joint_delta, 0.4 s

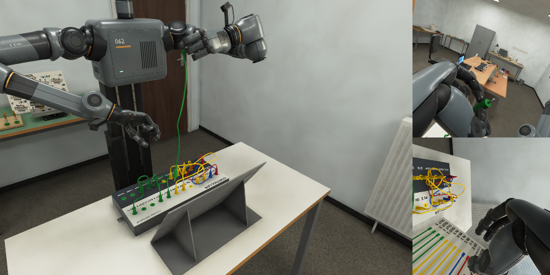R joints 16 92 -66 144 5 -5 -18, 381 -104 340, 70 25 -67, -34 94 0, 35, tips 16 21 124, 26 73 125, 6 73 125, -13 40 66. L joints 66 54 -54 87 -31 58 173, 500 -37 654, -63 -62 -46, -62 76 -18, 1, tips 17 -33 107, 25 -56 109, 6 -45 66, -13 -42 58. Torso joints 897. Base. Camera 1104 -448 763, -68 57 -46, 63 77 2

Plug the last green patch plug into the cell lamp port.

R500500500500500500500499t500500500i500499500r500500500 L517492480495511490494499t502495498i500504498m500500500r500501501 B500500500
